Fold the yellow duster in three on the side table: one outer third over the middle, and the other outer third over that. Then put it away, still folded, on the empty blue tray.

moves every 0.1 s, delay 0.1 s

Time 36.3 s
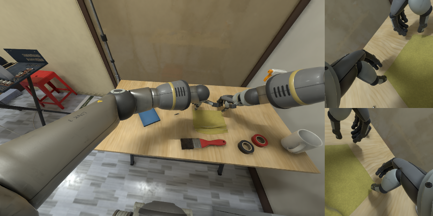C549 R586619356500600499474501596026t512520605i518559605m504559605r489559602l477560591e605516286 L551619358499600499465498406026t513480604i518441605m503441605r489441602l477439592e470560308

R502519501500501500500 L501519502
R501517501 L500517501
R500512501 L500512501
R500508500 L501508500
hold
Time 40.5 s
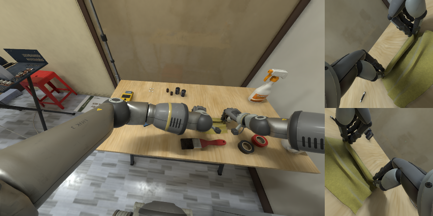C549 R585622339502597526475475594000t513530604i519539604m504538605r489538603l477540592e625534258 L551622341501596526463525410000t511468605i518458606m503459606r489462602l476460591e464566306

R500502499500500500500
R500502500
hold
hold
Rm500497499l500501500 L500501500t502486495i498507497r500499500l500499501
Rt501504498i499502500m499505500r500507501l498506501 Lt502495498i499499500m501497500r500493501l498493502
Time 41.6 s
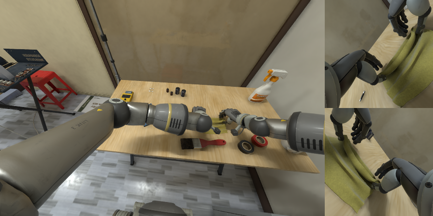C549 R585622339502597526475475594029t513518604i518559605m503558606r489560603l476562592e625534258 L551622341501597526463525410031t512482605i518439606m503438606r489440603l476437593e464566306

Rm500504500
hold
hold
R499501499497500500500 L500501499497500500500
R498502495488500501500e492476520 L500501495489500501500
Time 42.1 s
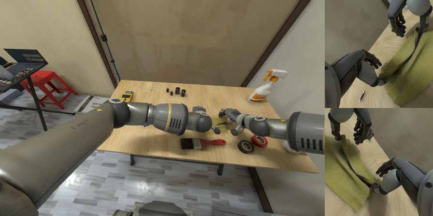C549 R585622339502597526475475594034t513516604i518562606m503563605r490563602l477564591e625534258 L551622341501597526463525410035t513484604i518437605m504437605r490437602l477436592e464566306

R499503491481500502500e484461532 L499502491482499501500
R500503489480500501500e479460533 L499503488480500501500
R501503486483500501500e480468527 L499504485483500501500
R500501482e492482509 L499503482490500500500
R499499481497499500500e504493494 L498499481
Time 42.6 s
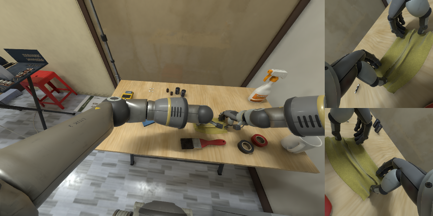C549 R584624333500600497475503597034t513516604i518562606m503563605r490563602l477565591e618518272 L551623335499600498464498407035t513484604i518437605m504437605r490437602l477436592e464565307

R497492484499495500500 L494489484
R494486491500490500500 L488481492501501500500
R490483500501482500500 L479474501501503500500
R487484506502475501500 L470471508501505500500
R485487510502473501500 L464473512502506500500e460479507
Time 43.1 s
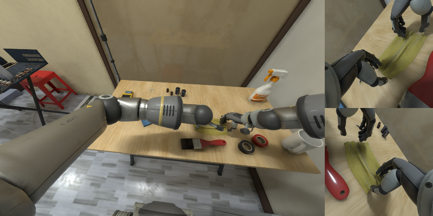C549 R582618326500600496459504591034t513516604i518562606m503563605r490563602l477565591e618511269 L545616329500600496462496408035t513484604i518437605m504437605r490437602l477436592e456563308

R483491511501474501500 L461477512502506500500e457480504
R482494510501475501500 L458482511501506500500e454484500
R483497509501478500500 L459489510501506500500e456488496
R486498507501484500500 L468493508501504500500e466491495
R491499503501491501500 L479497504501502500500e478494495
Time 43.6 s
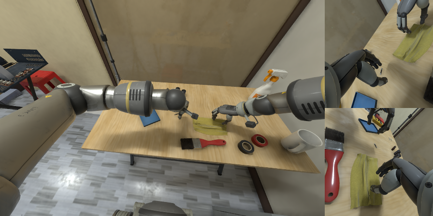C549 R573614332501600499422501562034t513516604i518562606m503563605r490563602l477565591e612509276 L523604335500600499451499413035t513484604i518437605m504437605r490437602l477436592e432554309

R497500501 L490500501500501500500e490498497
R499501501500499500500
hold
R500500500 L500500501
R500500499500497500500t500498500i500502500m500502500r500502500l500502500
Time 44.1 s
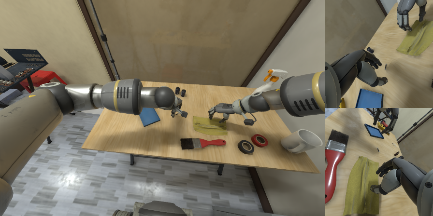C549 R570614333500600499416501555034t513516604i518562606m503563605r490563602l477565591e611509278 L518604336500600500449500414035t513484604i518437605m504437605r490437602l477436592e426553308

R498502499501488500500t500495500i500505500m500505500r500505500l501504500 L500500500
R496504499501478501500t500491500i500508500m500508500r500508500l500509500
R496505500501470501500t500489500i500510500m500510500r500510500l500510500
R496506500501466500500t500489500i500511500m500511500r500511500l500509499
R496507499501464500500t500489500i500511500m500511500r500511500l500508497
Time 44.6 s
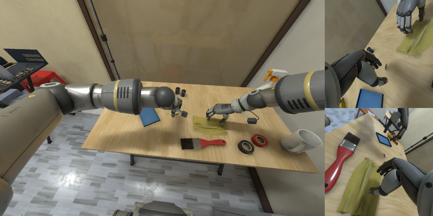C549 R569615333499600501402499520054t513506605i518572606m503573605r490573602l477576591e608514283 L518604336500600500450500414035t513484604i518437605m504437605r490437602l477436592e426553308

R497508499501464500500t500489500i500511500m500511500r500511500l500508496
R498509500501465501500t500489499i500510499m500511500r500510500e487521514
R499508500500467501500t500492498i500507498e488521512
R500507499500472500500t500496499m500504500r500504500l500505497e487515512
R499507500501479500500l499505497e489512509
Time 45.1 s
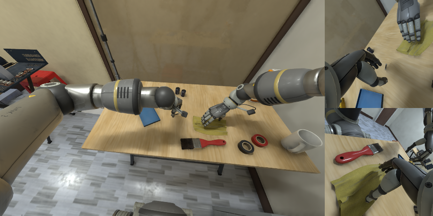C549 R568619332498600502411499455081t513490603i518587605m503588606r489588602l477582589e600524290 L518604336500600500449500414035t513484604i518437605m504437605r490437602l477436592e426553308

R500513500501489500500l499505497e494515504
R501518500i500503499l499505497e498517501
R500516499e499515500
R500510500e500510500
R500505500
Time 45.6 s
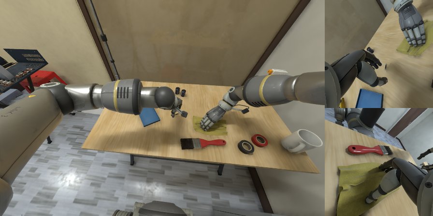C549 R567626332497600502418499443081t513489603i518587605m503589605r489590602l477585587e598531291 L518604336500600500450500414035t513484604i518437605m504437605r490437602l477436592e426553308

hold
hold
hold
R501505504499507499500m500501500
R501505510499514499500t500502501
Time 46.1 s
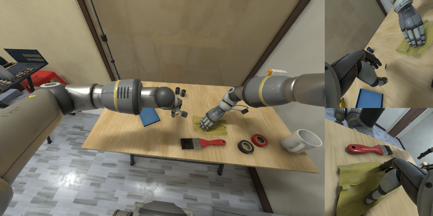C549 R567626333497600502417499444081t513489603i518588605m504590605r489590602l477585587e598531292 L518604336500600500450500414035t513484604i518437605m504437605r490437602l477436592e426553308

R502505516499522499500
R502504521499530499500m499498501
R502504521499533499500
R503505519498534499500m499497501
R503505517498534500500t499501500i500502499m499496500
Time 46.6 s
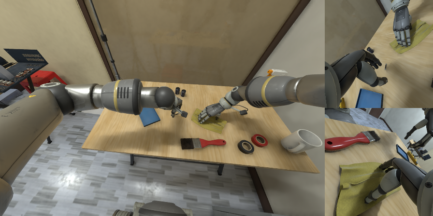C549 R568626342500600501401500490081t514490603i518588605m504593605r489590602l477585587e600531290 L518604336500600500450500414035t513484604i518437605m504437605r490437602l477436592e426553308

R502505515499535500500m498495501
R502505512499535500500t498501500m498495501
R502505510499534500500i500503499
R502505507498534500500t499503501i500504499
R502504505498535500500m499496502
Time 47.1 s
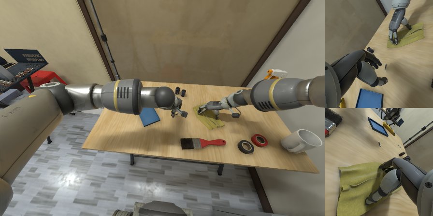C549 R568626349499600500411499546081t511488602i518588605m504590604r489590602l477586587e603528288 L518604336500600500450500414035t513484604i518437605m504437605r490437602l477436592e426553308

R503505502498535500500t502503501i500501500
R503505500498535500500m498496502
R502505499498535500500
R502505499498534500500t503502500i500499500
R503505498498534501500m498495501e493496506
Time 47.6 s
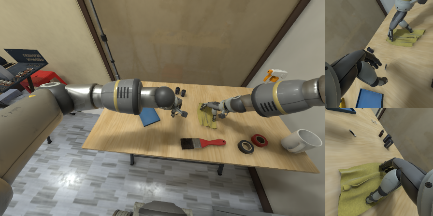C549 R568626351496600500462499592081t512491603i518590604m504591605r489590602l477586587e604522287 L518604336500600500450500414035t513484604i518437605m504437605r490437602l477436592e426553308

R503505498499535501500t502500500e494501505
R502506498499535500500t501500500e496506504
R502505497498535501500
R501505497498535501500t501502500e495512505
R501506497498535501500e495516504
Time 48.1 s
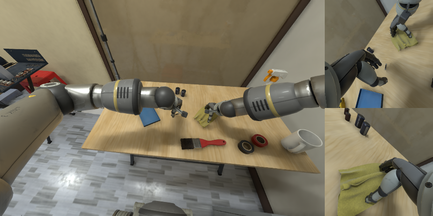C549 R568626351494600503518498598081t513491603i518589604m503589605r489590602l477587586e602524289 L518603336500600500449500414035t513484604i518437605m504437605r490437602l477436592e426553308

R502506496499534501500t501502500
R502506496499533501500t501502501m499496502
R501505497498528501500
R501506497498520501500t501500500e495512503
R501506496499511501500
